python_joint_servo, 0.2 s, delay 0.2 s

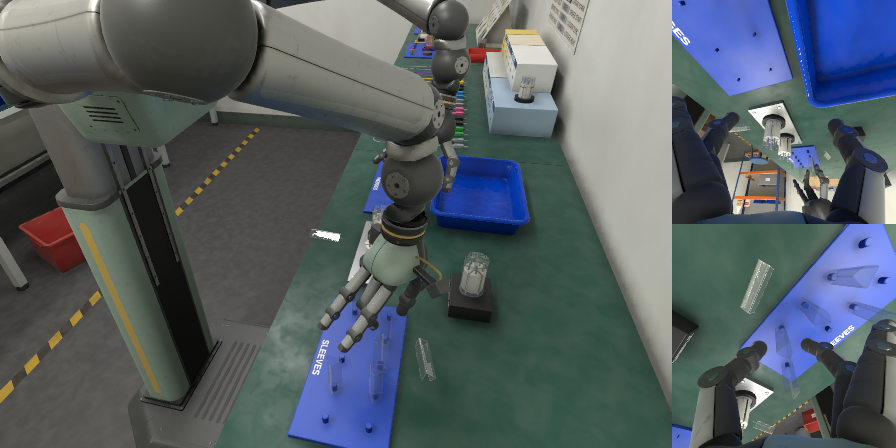R joints 105 31 -125 99 -67 10 -72, 515 -212 73, -7 -8 -99, -67 -74 10, 39, tips 0 -29 145, 23 99 133, 0 28 147, -23 103 129. L joints 96 42 -107 94 -65 23 -59, 529 165 107, -15 -34 -93, 92 -39 0, 105, tips 0 62 145, 23 -102 129, 0 -61 147, -23 -102 129. Torso joints 731. Base. Camera 560 -671 568, -21 79 -58, 97 24 -3
right.servo_j([1.835, 0.534, -2.175, 1.735, -1.174, 0.182, -1.249])
right.gripper.move(0.039)
right.move_thumb(0.000, -0.029, 0.145)
right.move_index(0.023, 0.099, 0.133)
right.move_middle(0.000, 0.028, 0.147)
right.move_ring(-0.023, 0.103, 0.129)
left.servo_j([1.674, 0.729, -1.873, 1.633, -1.138, 0.393, -1.022])
left.gripper.move(0.105)
left.move_thumb(0.000, 0.062, 0.145)
left.move_index(0.023, -0.102, 0.129)
left.move_middle(0.000, -0.061, 0.147)
left.move_ring(-0.023, -0.102, 0.129)
torso.move(0.731)
base.move(0.000, 0.000, 0.000)

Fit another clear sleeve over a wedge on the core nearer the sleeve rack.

right.servo_j([1.837, 0.538, -2.174, 1.743, -1.175, 0.180, -1.247])
right.move_index(0.023, 0.102, 0.129)
right.move_middle(0.000, 0.027, 0.147)
left.gripper.move(0.106)
left.move_thumb(0.000, 0.063, 0.145)
